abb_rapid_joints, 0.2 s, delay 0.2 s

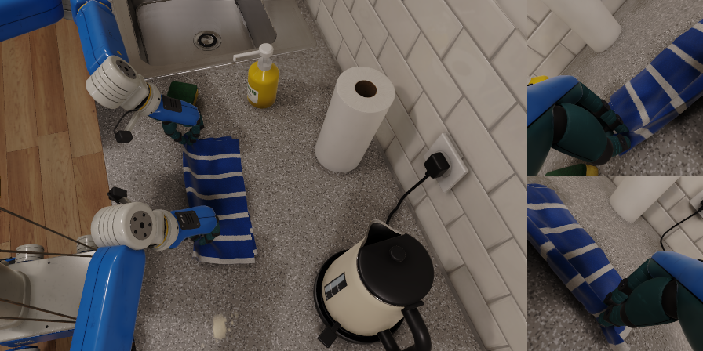R joints 54 61 -54 129 -134 78 -115, 511 -116 44, 1 0 -100, 98 22 2, 0, tips 16 41 126, 23 52 126, 3 48 126. L joints 55 55 -54 129 41 -92 78, 512 112 44, 1 0 -100, -100 -3 -1, 0, tips 15 -41 123, 20 -55 126, 4 -52 123. Torso joints 596. Base. Camera 528 -405 829, 15 45 -88, 98 -20 7
T_ROB_R: MoveAbsJ [54.5,61.1,-54.0,129.1,-133.7,78.4,-115.5], vmax, fine, tool0;
T_ROB_R: g_MoveTo 0.0;
T_ROB_R: Set_thumb [15.6,41.2,126.0];
T_ROB_R: Set_index [22.8,51.6,126.1];
T_ROB_R: Set_middle [3.0,48.4,125.8];
T_ROB_L: MoveAbsJ [55.1,54.7,-54.1,128.7,40.9,-92.2,78.0], vmax, fine, tool0;
T_ROB_L: g_MoveTo 0.0;
T_ROB_L: Set_thumb [15.4,-41.3,123.0];
T_ROB_L: Set_index [20.3,-54.6,125.5];
T_ROB_L: Set_middle [3.5,-51.6,123.4];
Set_torso [596.3];
Set_base [0.0,0.0,0.0];

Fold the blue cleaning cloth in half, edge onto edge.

T_ROB_R: MoveAbsJ [50.7,60.7,-55.0,131.4,-138.0,78.4,-114.0], vmax, fine, tool0;
T_ROB_R: Set_thumb [18.3,70.9,113.9];
T_ROB_R: Set_index [18.6,31.6,117.0];
T_ROB_R: Set_middle [5.0,39.1,121.4];
T_ROB_L: MoveAbsJ [53.1,54.9,-57.0,130.9,37.6,-91.5,80.5], vmax, fine, tool0;
T_ROB_L: Set_thumb [17.7,-59.8,114.8];
T_ROB_L: Set_index [19.8,-38.9,118.8];
T_ROB_L: Set_middle [4.3,-48.2,121.5];
Set_torso [598.0];
Set_base [0.0,0.2,0.0];
